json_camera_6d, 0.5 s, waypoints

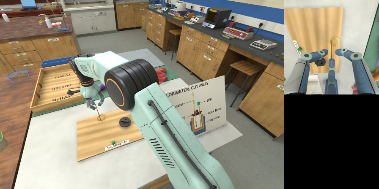R -258 57 727, 0 74 67, 18 -66 73, 23, tips 0 -20 147, 17 10 146, -17 10 146. Base. Camera 679, 0 -74 -67
{"arm": {"position": [-0.258, 0.057, 0.727], "rotation": [-0.984, -0.121, 0.130, 0.178, -0.664, 0.726], "gripper": 0.023, "thumb": [0.000, -0.020, 0.147], "index": [0.017, 0.010, 0.146], "middle": [-0.017, 0.010, 0.146]}, "base": [0.000, 0.000, 0.000]}

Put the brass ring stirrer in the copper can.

{"arm": {"position": [-0.258, 0.072, 0.741], "rotation": [-0.984, -0.122, 0.129, 0.178, -0.665, 0.726], "gripper": 0.024, "thumb": [0.000, -0.020, 0.147], "index": [0.017, 0.010, 0.147], "middle": [-0.017, 0.010, 0.146]}, "base": [0.000, 0.000, 0.000]}
